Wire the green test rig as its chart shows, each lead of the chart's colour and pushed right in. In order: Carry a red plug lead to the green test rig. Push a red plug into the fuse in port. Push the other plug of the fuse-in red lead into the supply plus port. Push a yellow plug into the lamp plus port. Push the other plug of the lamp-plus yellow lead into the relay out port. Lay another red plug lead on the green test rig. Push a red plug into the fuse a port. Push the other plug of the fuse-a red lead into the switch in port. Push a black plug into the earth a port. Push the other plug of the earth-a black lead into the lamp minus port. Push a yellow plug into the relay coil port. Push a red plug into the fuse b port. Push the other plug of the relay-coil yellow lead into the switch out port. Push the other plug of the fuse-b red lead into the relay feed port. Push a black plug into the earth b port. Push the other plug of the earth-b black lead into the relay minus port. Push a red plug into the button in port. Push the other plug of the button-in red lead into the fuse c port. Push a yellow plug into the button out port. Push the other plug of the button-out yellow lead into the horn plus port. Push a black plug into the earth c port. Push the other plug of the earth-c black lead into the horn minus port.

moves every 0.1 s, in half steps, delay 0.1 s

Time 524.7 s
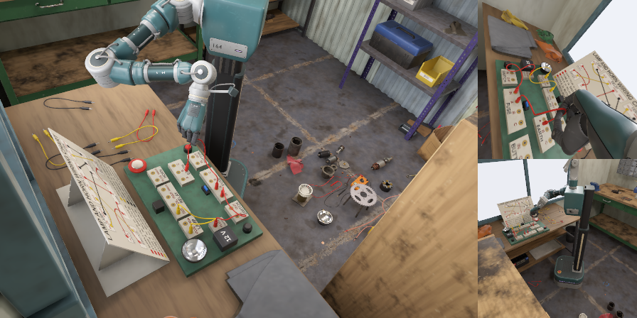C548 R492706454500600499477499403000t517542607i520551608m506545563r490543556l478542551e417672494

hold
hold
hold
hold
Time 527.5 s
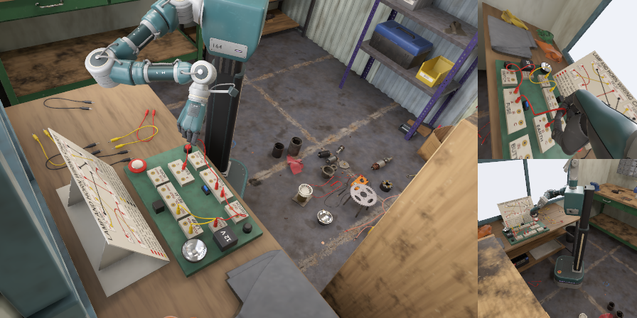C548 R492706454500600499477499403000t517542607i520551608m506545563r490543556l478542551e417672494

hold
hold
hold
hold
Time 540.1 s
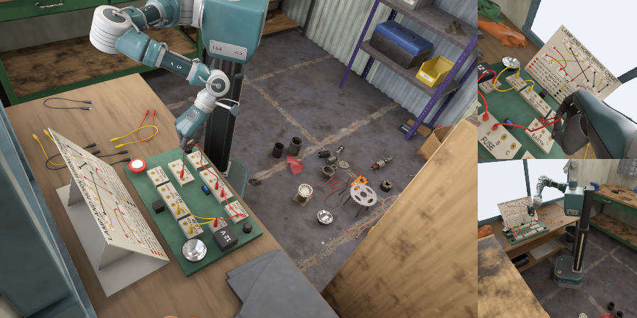C548 R489704446500600500430500429000t517542607i520551608m506545563r490543556l478542551e430629478

R502490506
R502486506500496500500
R502486506e495486504
R500486506500498500500
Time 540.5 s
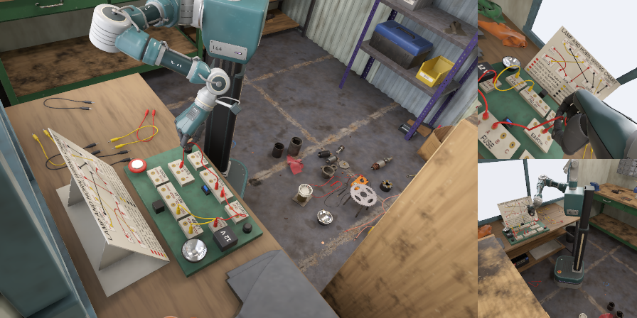C548 R489702447500600500431500427000t517542607i520551608m506545563r490543556l478542551e430627479

R500488506500498500500
R500490506500496500500
R502488506
R502488506500496500500
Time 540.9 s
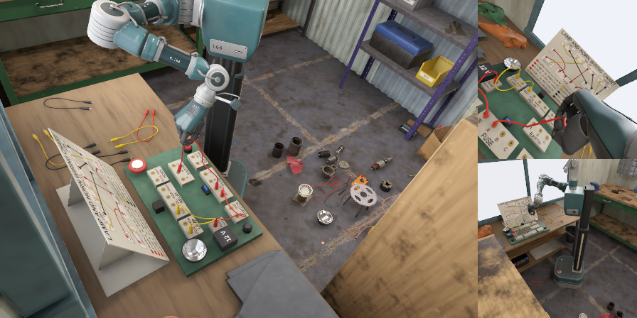C548 R489700447500600500432500426000t517542607i520551608m506545563r490543556l478542551e429625480

R502488506
R502490506500498500500
R502488506500498500500
R502488506500496500500
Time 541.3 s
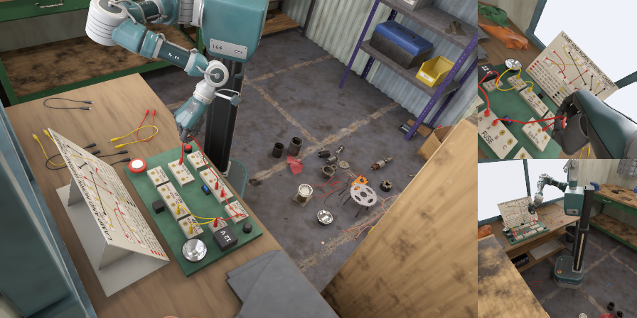C548 R489698448500600500434500425000t517542607i520551608m506545563r490543556l478542551e428624480

R501486508
R501488508500498500500
R500488506498498501500
R499488504498496501500
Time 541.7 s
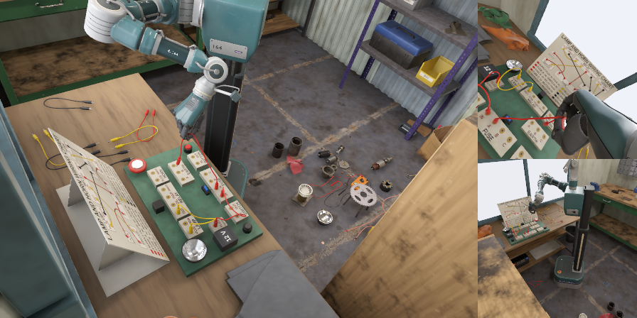C548 R488695449500600500435500424000t517542607i520551608m506545563r490543556l478542551e427623481

R499486504500496500500
R500486506
R500484506500498500500
R503500501500500500500
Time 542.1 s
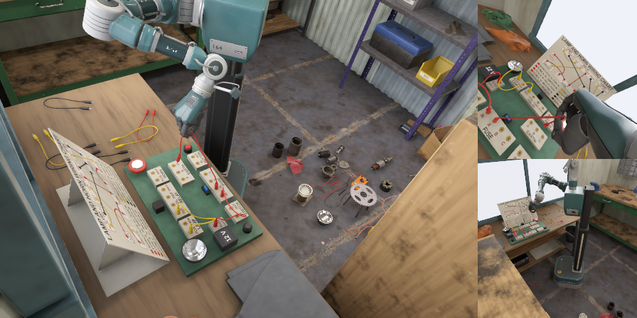C548 R488693450500600500437500422000t517542607i520551608m506545563r490543556l478542551e426621482

R502502499498500501500
R500500500
hold
hold
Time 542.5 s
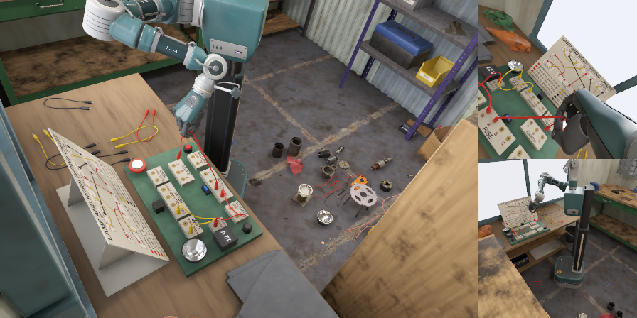C548 R488694450500600500438500422000t517542607i520551608m506545563r490543556l478542551e426622482

hold
hold
hold
hold
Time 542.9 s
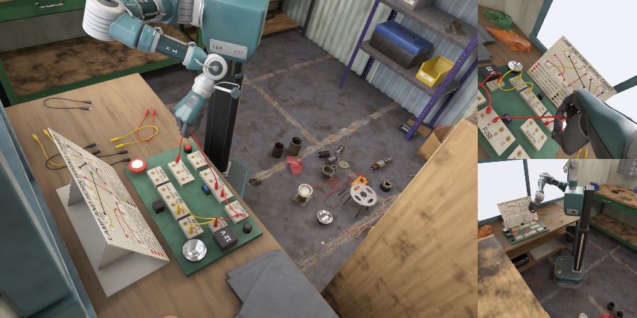C548 R488694450500600500438500422000t517542607i520551608m506545563r490543556l478542551e426622482

hold
hold
hold
hold
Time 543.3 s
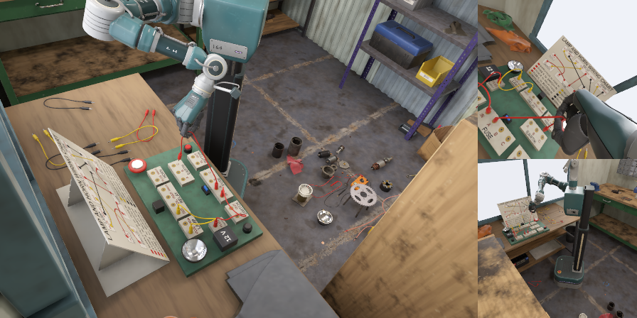C548 R488694450500600500438500422000t517542607i520551608m506545563r490543556l478542551e426622482

hold
hold
hold
hold
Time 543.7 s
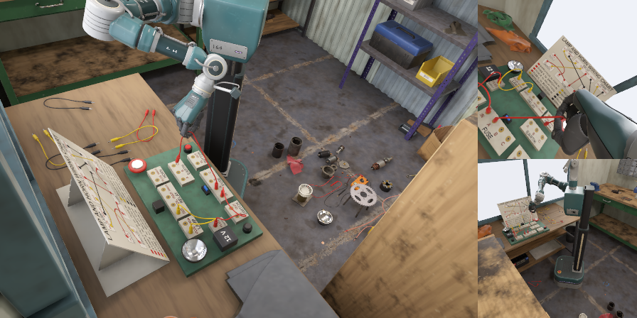C548 R488694450500600500438500422000t517542607i520551608m506545563r490543556l478542551e426622482

hold
hold
hold
hold
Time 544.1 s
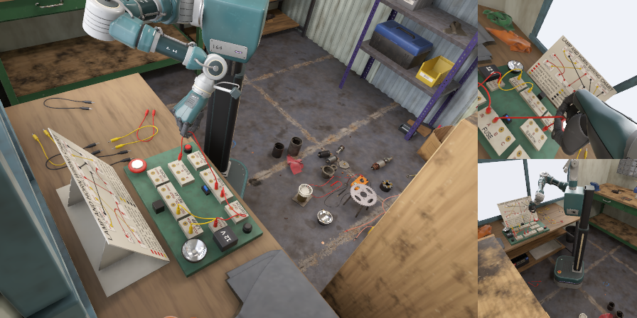C548 R488694450500600500438500422000t517542607i520551608m506545563r490543556l478542551e426622482

hold
hold
hold
hold
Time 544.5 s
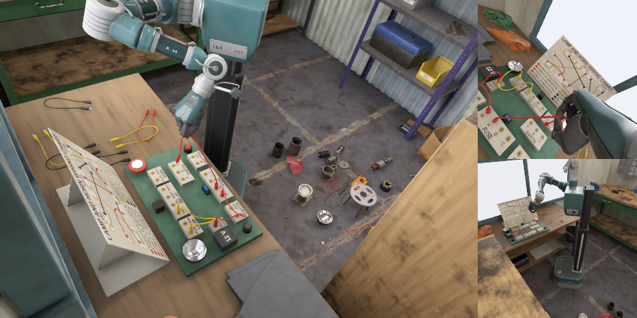C548 R488694450500600500438500422000t517542607i520551608m506545563r490543556l478542551e426622482

hold
hold
hold
hold
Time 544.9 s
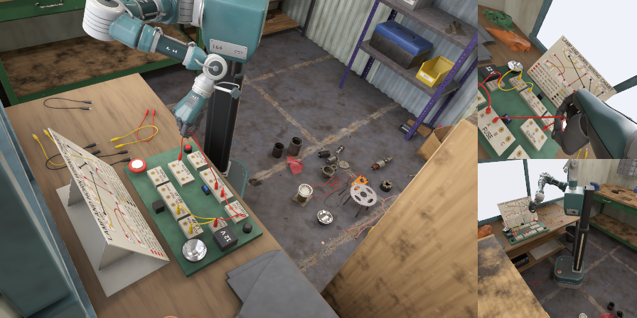C548 R488694450500600500438500422000t517542607i520551608m506545563r490543556l478542551e426622482

hold
hold
hold
hold
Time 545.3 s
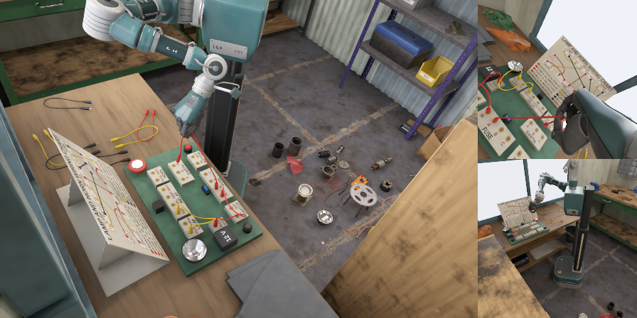C548 R488694450500600500438500422000t517542607i520551608m506545563r490543556l478542551e426622482

hold
hold
hold
hold
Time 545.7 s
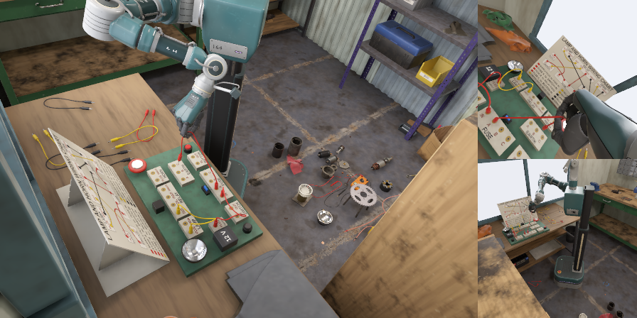C548 R488694450500600500438500422000t517542607i520551608m506545563r490543556l478542551e426622482

hold
hold
hold
R505498502
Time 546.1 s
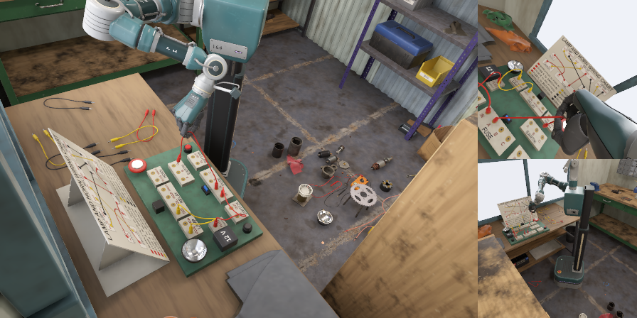C548 R488694450500600500438500422000t517542607i520551608m506545563r490543556l478542551e426622482

R508500504
R512506504
R516512505500502500500
R518516504
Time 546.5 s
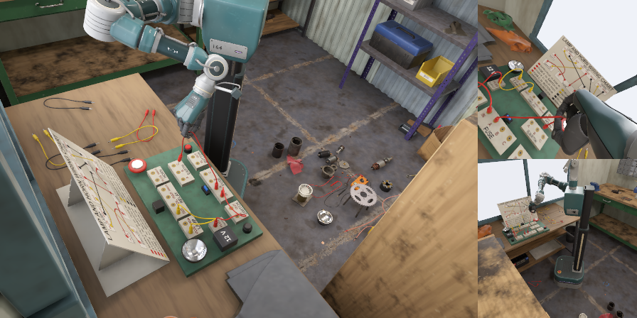C548 R489694450500600500438500422000t517542607i520551608m506545563r490543556l478542551e427623481

R518518502500504500500
R516518503
R514520504500504500500
R511520502
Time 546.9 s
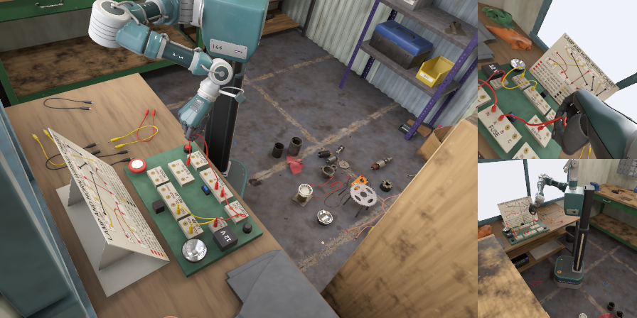C548 R492698450500600500436500423000t517542607i520551608m506545563r490543556l478542551e430625479

R510520499500502500500
R506520500500504500500
R504520501
R501520497500504500500
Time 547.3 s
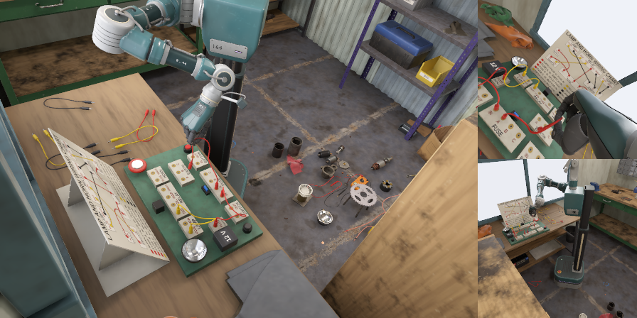C548 R494702450500600500434500425000t517542607i520551608m506545563r490543556l478542551e433628477

R501520496500506500500e505508496
R498516494500506500500
R496512493500504500500
R490508489500504500500
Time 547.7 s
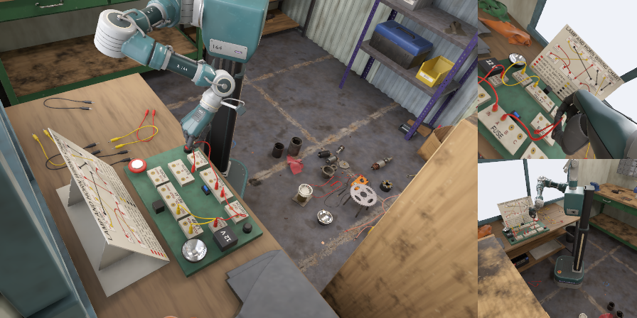C548 R493707449500600500431500427000t517542607i520551608m506545563r490543556l478542551e434630476

R487508487500506500500
R487506486
R487504486498504501500
R486504484498504501500
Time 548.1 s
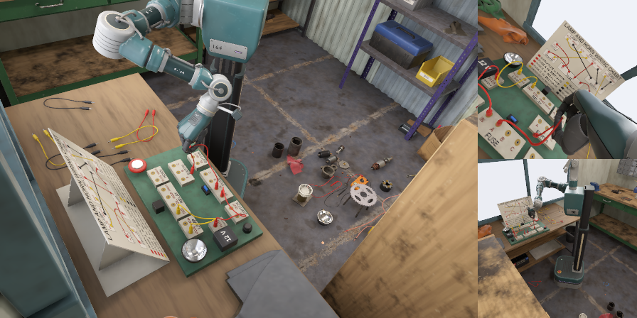C548 R491708447500600500429501429000t517542607i520551608m506545563r490543556l478542551e432632477

R484504484500504500500
R485506486500504500500
R485508488500504500500
R488510489500504500500
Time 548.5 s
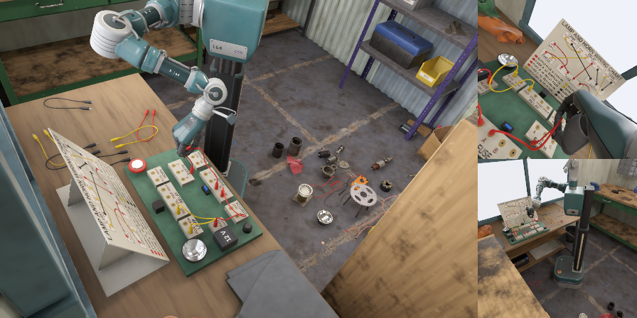C548 R487709443500600500427500431000t517542607i520551608m506545563r490543556l478542551e430632478

R489510487500504500500
R489510487500504500500
R487510487499504503500
R488510489499504503500
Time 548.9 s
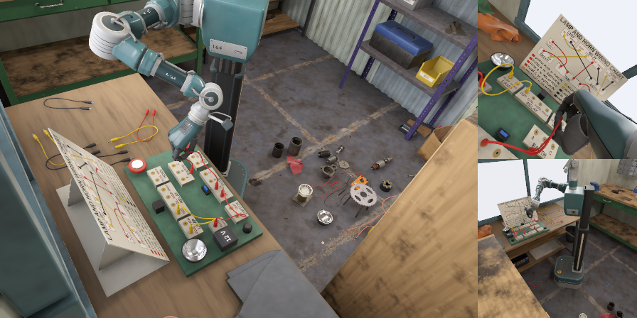C548 R484712440501600500425501434000t517542607i520551608m506545563r490543556l478542551e429634478

R488510489500504500500e496500501
R488510489
R488512489500504500500
R490514491
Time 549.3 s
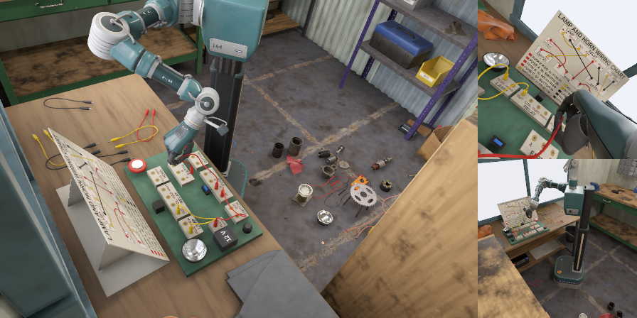C548 R481714437500600500424501436000t517542607i520551608m506545563r490543556l478542551e428635479

R492512490
R494508494498502501500
R497504497
R500502500
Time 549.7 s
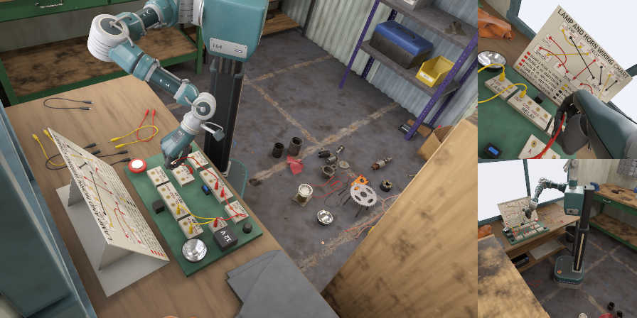C548 R479717435500600500422500437000t517542607i520551608m506545563r490543556l478542551e428636479

hold
hold
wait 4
R503498503
hold
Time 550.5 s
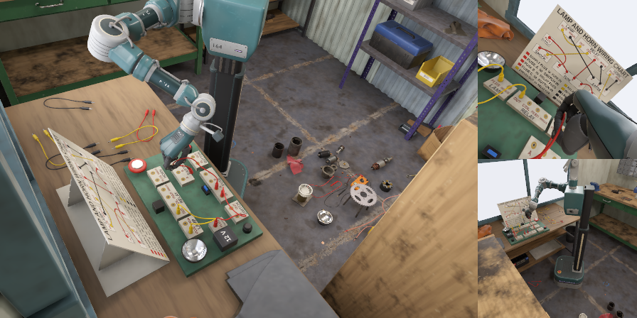C548 R479717435500600500422500437000t517542607i520551608m506545563r490543556l478542551e427636479

hold
hold
R500500500
R499502496500502500500
R494502494
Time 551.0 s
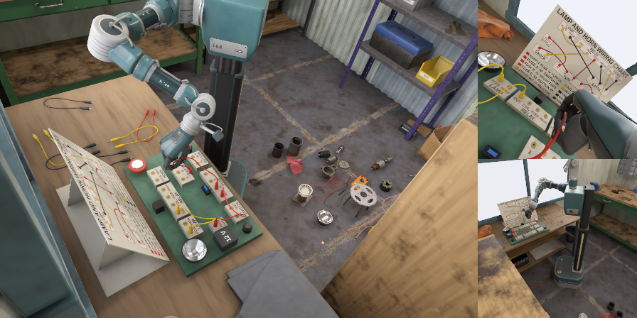C548 R478717435500600500422500437000t517542607i520551608m506545563r490543556l478542551e427636479

R491504492500502500500
R487506492500502500500
R484508491500504500500
R482508491
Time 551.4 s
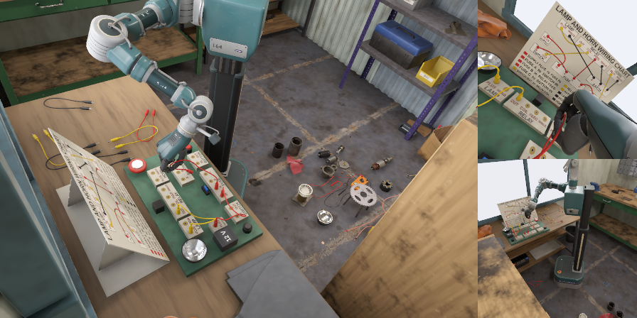C548 R476718433500600500421500439000t517542607i520551608m506545563r490543556l478542551e427637479

R482510491
R484510491500502500500
R484510491500504500500
R484510491
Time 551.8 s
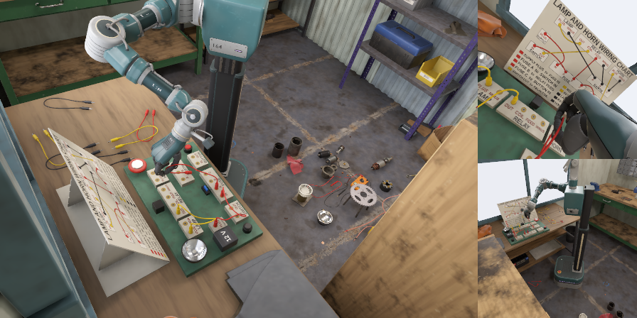C548 R472720431500600500420500440000t517542607i520551608m506545563r490543556l478542551e425638480

R484510491
R486510490
R489510491
R490512491500502500500
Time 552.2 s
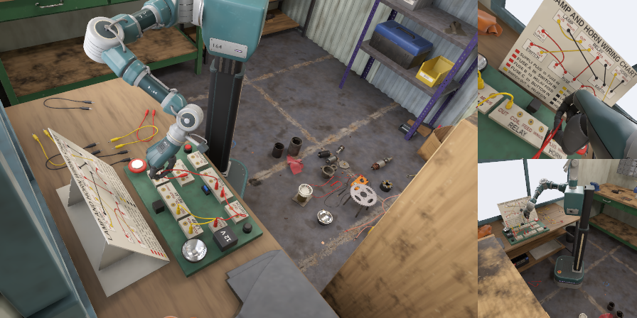C548 R469723429500600500419500441000t517542607i520551608m506545563r490543556l478542551e424639481

R489512491e501504497
R489512493
R490512495
R492510496
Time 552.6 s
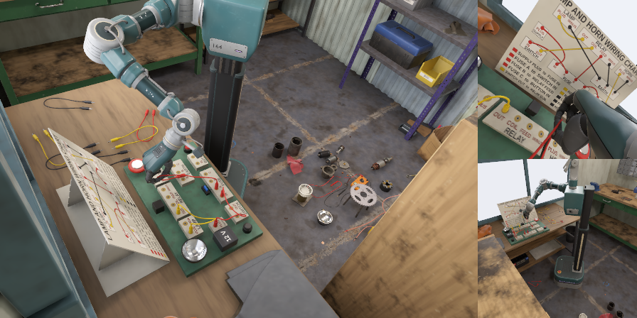C548 R466725427501600500419501442000t517542607i520551608m506545563r490543556l478542551e423640481

R495506498
hold
hold
hold
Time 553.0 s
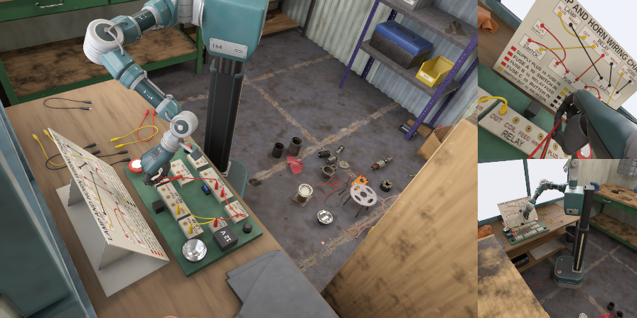C548 R465727426500600500419501442000t517542607i520551608m506545563r490543556l478542551e423641482

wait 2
R503502501
R503506501
R503512501
R503518501499502503500
R503522503
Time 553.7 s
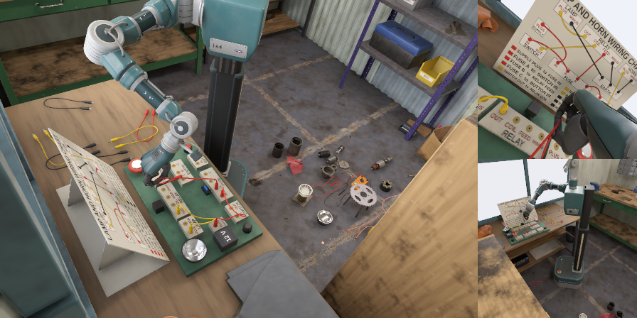C548 R465728426500600500419501442000t517542607i520551608m506545563r490543556l478542551e423642481

R504522505
R504520505
R504522505
R503520503e507508496
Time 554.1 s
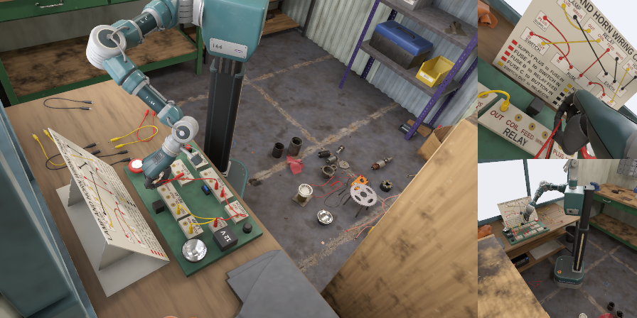C548 R465733427499600500418499442000t517542607i520551608m506545563r490543556l478542551e425646481

R503518501
R503514501
R503512503
hold
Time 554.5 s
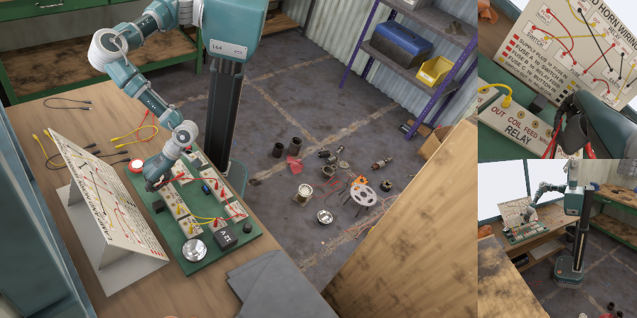C548 R465737427499600500418499442000t517542607i520551608m506545563r490543556l478542551e426647480

hold
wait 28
R503502501
R503504501t502507495i501493495m500500502r500499502l500499501
R503504501t501500498i500501498m500499507r500499504l501499503
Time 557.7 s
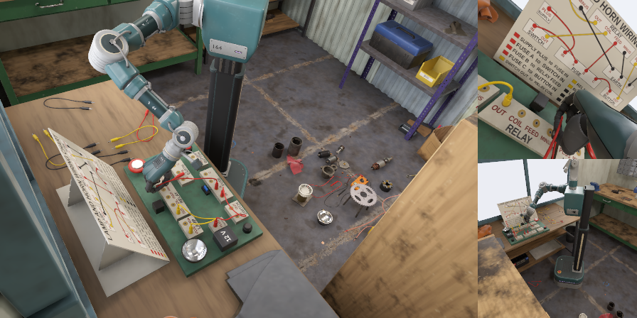C548 R465738427499600500418499442000t517542607i520551608m506545563r490543556l478542551e426648480

Rt501495499i499507499m500500508r501497507l501497506
Rt501495500i499507500m500499508r500498507l501499505
Ri499505501m500500505r500499505l500499503
Rr500501503l500500502
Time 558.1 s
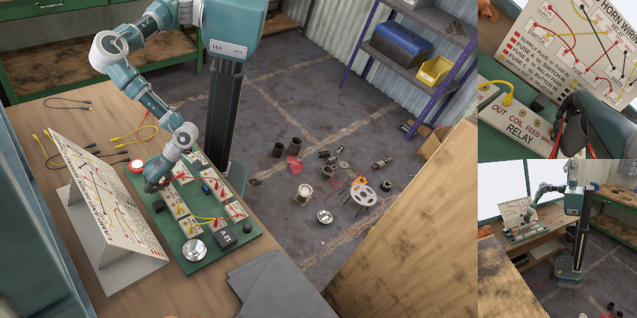C548 R465738427499600500418499442000t518537606i519557607m506544572r490540564l479539556e426648480

Rt500499500r500500502l500500502
hold
Rt500497500i500502500l500500502
Rt500492501i499508500
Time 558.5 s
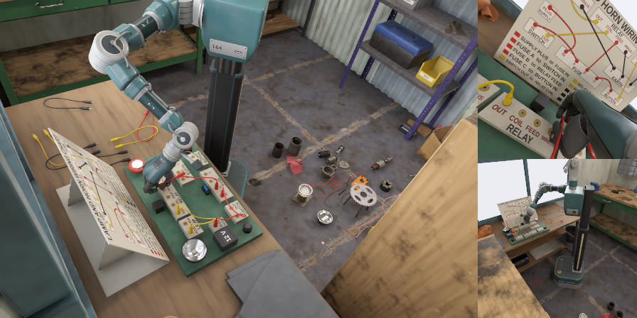C548 R465738427499600500418499442000t518536606i519558608m506544574r490540566l479539559e426648480

Rt499489500i498511500
Rt499491500
hold
hold
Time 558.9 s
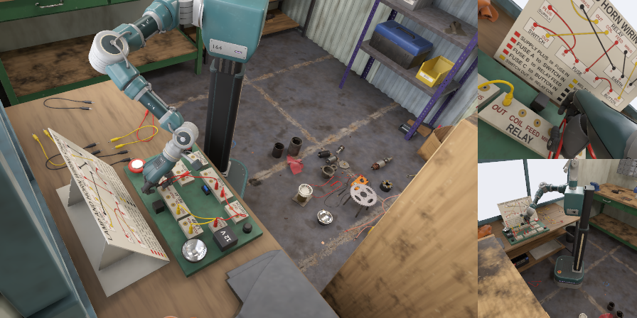C548 R465738427499600500418499442015t517526606i517568608m506544574r490540566l479539560e426648480

hold
hold
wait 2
R503494503
R504490505
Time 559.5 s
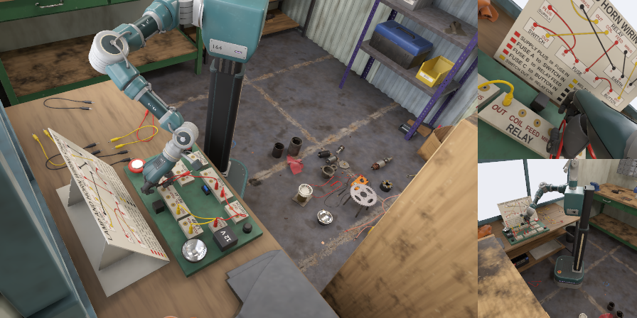C548 R465738427499600500418499442018t517524606i517570608m506544574r490540566l479539560e426648480

R506484504
R506480504
R505474502
R501472504
